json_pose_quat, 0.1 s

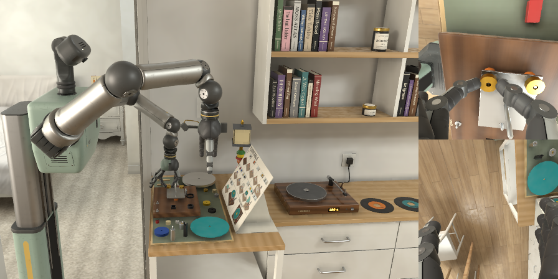R 571 -198 453, 0 0 -100, 0 100 0, 126, tips 0 -75 145, 23 74 147, 0 74 147, -23 74 147. L 395 413 78, -5 -1 -100, 100 8 -5, 18, tips 0 19 144, 23 -89 139, 0 -17 146, -23 -89 139. Base. Camera 519 -1475 954, 4 95 -32, 100 -3 2
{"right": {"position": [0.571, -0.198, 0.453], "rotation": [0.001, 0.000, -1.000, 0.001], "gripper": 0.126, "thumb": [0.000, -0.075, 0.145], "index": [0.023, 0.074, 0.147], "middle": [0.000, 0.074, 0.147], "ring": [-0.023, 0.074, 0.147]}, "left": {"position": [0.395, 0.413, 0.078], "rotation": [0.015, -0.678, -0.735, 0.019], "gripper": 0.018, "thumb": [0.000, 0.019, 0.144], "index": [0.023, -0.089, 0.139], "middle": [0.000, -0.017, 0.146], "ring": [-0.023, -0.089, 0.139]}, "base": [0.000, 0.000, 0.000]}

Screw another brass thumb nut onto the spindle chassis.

{"left": {"position": [0.395, 0.414, 0.080], "rotation": [0.019, -0.831, -0.556, 0.012], "gripper": 0.004, "thumb": [0.000, 0.017, 0.143], "index": [0.023, -0.091, 0.138], "middle": [0.000, -0.014, 0.145], "ring": [-0.023, -0.091, 0.138]}}
